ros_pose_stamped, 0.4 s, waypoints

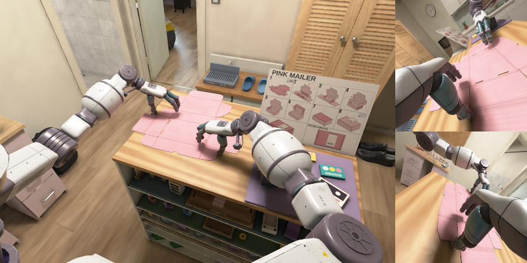R 780 -113 924, 5 25 -97, 21 94 26, 83, tips 20 5 153, 30 108 155, 6 108 154. L 932 184 926, 9 -24 -97, -29 92 -26, 99, tips 22 1 154, 30 -118 154, 6 -118 154. Base. Camera 126 -342 1649, 67 29 -68, 38 -93 -3
right_pose: {position: {x: 0.7798, y: -0.1133, z: 0.9240}, orientation: {x: 0.106, y: 0.986, z: 0.130, w: 0.013}}
right_gripper: {position: 0.0830}
right_thumb: {thumb_x: 0.0197, thumb_y: 0.0047, thumb_z: 0.1529}
right_index: {index_x: 0.0298, index_y: 0.1078, index_z: 0.1550}
right_middle: {middle_x: 0.0059, middle_y: 0.1083, middle_z: 0.1545}
left_pose: {position: {x: 0.9316, y: 0.1841, z: 0.9259}, orientation: {x: -0.152, y: 0.980, z: -0.128, w: 0.028}}
left_gripper: {position: 0.0991}
left_thumb: {thumb_x: 0.0217, thumb_y: 0.0012, thumb_z: 0.1538}
left_index: {index_x: 0.0299, index_y: -0.1181, index_z: 0.1544}
left_middle: {middle_x: 0.0058, middle_y: -0.1183, middle_z: 0.1544}
base: {forward: 0.0000, left: 0.0000, turn_left: 0.000}

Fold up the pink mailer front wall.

right_pose: {position: {x: 0.7294, y: -0.0691, z: 0.9240}, orientation: {x: 0.111, y: 0.984, z: 0.139, w: 0.015}}
right_gripper: {position: 0.0785}
right_thumb: {thumb_x: 0.0213, thumb_y: 0.0098, thumb_z: 0.1529}
right_index: {index_x: 0.0298, index_y: 0.1080, index_z: 0.1550}
right_middle: {middle_x: 0.0058, middle_y: 0.1088, middle_z: 0.1544}
left_pose: {position: {x: 0.8812, y: 0.2284, z: 0.9259}, orientation: {x: -0.159, y: 0.978, z: -0.134, w: 0.028}}
left_gripper: {position: 0.0998}
left_thumb: {thumb_x: 0.0241, thumb_y: 0.0021, thumb_z: 0.1538}
left_index: {index_x: 0.0299, index_y: -0.1174, index_z: 0.1549}
left_middle: {middle_x: 0.0058, middle_y: -0.1182, middle_z: 0.1544}
base: {forward: -0.0001, left: -0.0002, turn_left: 0.000}
